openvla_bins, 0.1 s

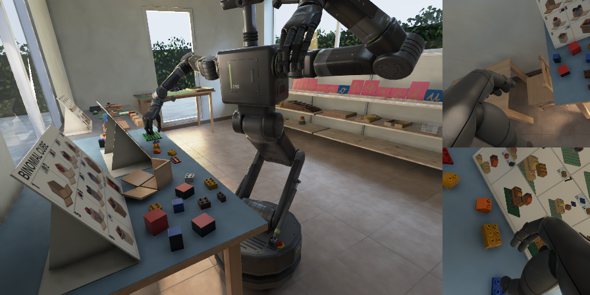R -369 -88 1274, 5 94 33, -40 32 -86, 47, tips 15 16 124, 24 78 125, 6 78 125, -10 41 66, -22 39 59. L 179 -204 572, 6 94 34, 62 -30 72, 96, tips 15 12 123, 21 -106 124, 4 -106 125, -13 -107 122, -28 -104 102. Base. Camera 1146, -6 -94 -34

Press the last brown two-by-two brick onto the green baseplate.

137 133 110 127 116 124 123 128 128 128 128 128 128 128 128 128 128 128 128 128 128 128 128 128 128 128 128 128 255 128 128 128 128 128 128 128 128 128 128 128 128 128 128 128 128 128 128
